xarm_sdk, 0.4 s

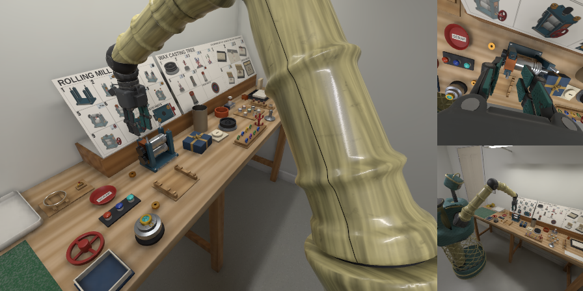R 833 -63 194, 0 0 -100, 50 -87 0, 40. Base. Head -26 35. Camera 130 -39 568, 73 -35 -58, -44 -90 0
arm.set_servo_cartesian([833.0, -62.5, 193.9, 179.8, 0.0, 30.0])
arm.set_gripper_position(307)
base.move(0.0, 0.0, 0.0)
head.move(-25.8, 35.4)

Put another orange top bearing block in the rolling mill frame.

arm.set_servo_cartesian([817.5, -69.5, 224.5, 179.9, 0.0, 25.7])
arm.set_gripper_position(349)
head.move(-25.7, 35.4)
